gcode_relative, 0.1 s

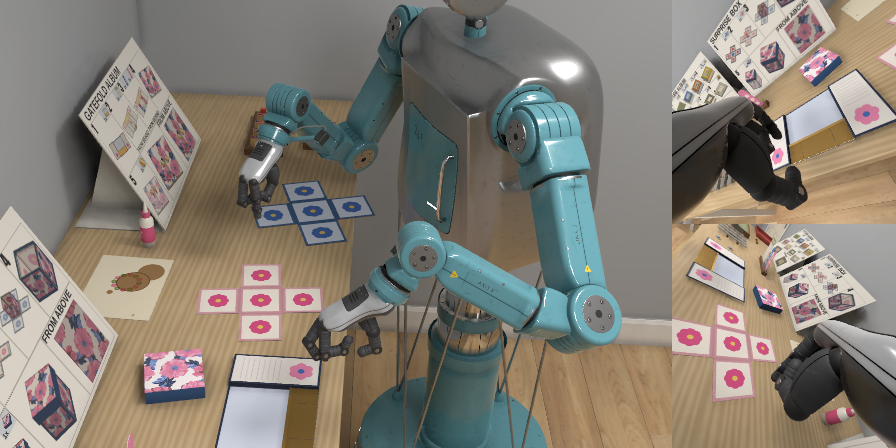R 443 -108 119, 8 10 -99, 82 56 12, 0, tips 21 44 80, 17 48 125, 6 44 75. L 448 357 127, 2 4 -100, -99 12 -1, 27, tips 16 -16 108, 16 -75 108, 6 -43 74. Base. Camera 857 1322 1040, -32 -78 -54, -93 36 3

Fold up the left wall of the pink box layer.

T1 G91 G1 X3.9 Y15.4 Z-2.9 A0.6 B-0.9 C3.9 S0.0
T2 G91 G1 X6.1 Y-19.9 Z-4.2 A0.2 B-0.4 C-0.8 S25.3
T2 M100 (thumb) -0.1 2.2 -3.6
T2 M100 (index) -1.1 -4.3 1.9
T2 M100 (middle) 0.0 -1.0 1.0
